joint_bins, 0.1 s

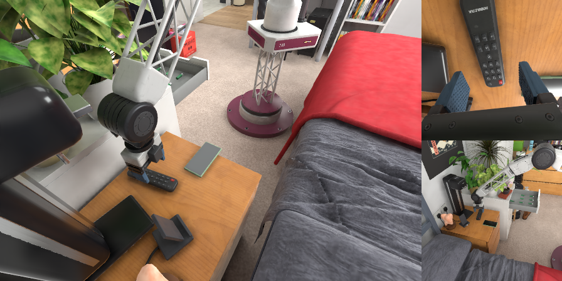R joints 45 54 16 61 0 48 80, 801 -789 73, 0 0 -100, -81 58 0, 74. Camera 1154 -680 527, -66 14 -74, 23 97 -2

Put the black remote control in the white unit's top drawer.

129 130 128 126 128 127 127 201
